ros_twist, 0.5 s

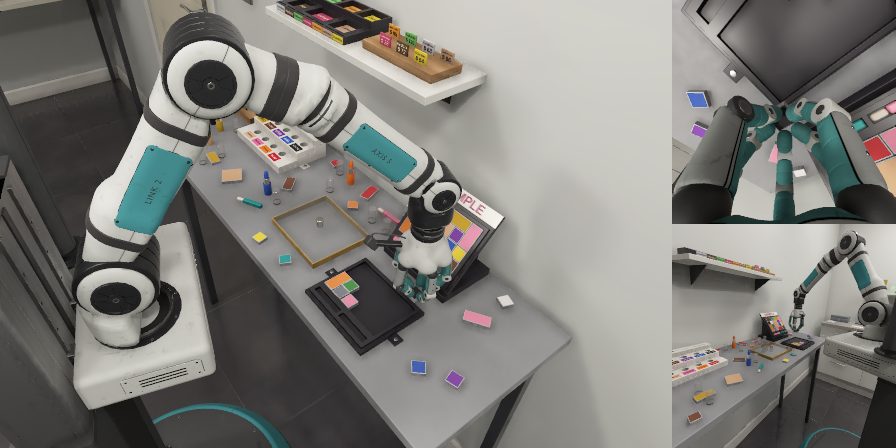R 570 -45 79, 0 0 -100, 98 22 0, 18, tips 0 -17 145, 16 -5 146, 9 14 144, -9 14 145, -17 -6 146. Base. Camera 198 -593 826, 25 70 -67, 94 -34 0

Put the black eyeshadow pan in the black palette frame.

twist: {linear: {x: -0.105, y: 0.188, z: -0.023}, angular: {x: -0.01, y: -0.01, z: 0.08}}
gripper: {position: 0.003}
thumb: {thumb_x: 0.000, thumb_y: 0.000, thumb_z: 0.000}
index: {index_x: 0.000, index_y: 0.000, index_z: 0.000}
middle: {middle_x: 0.000, middle_y: 0.000, middle_z: 0.000}
ring: {ring_x: 0.000, ring_y: 0.000, ring_z: 0.000}
little: {little_x: 0.000, little_y: 0.000, little_z: 0.000}
cmd_vel: {linear: {x: 0.000, y: 0.000}, angular: {z: 0.000}}
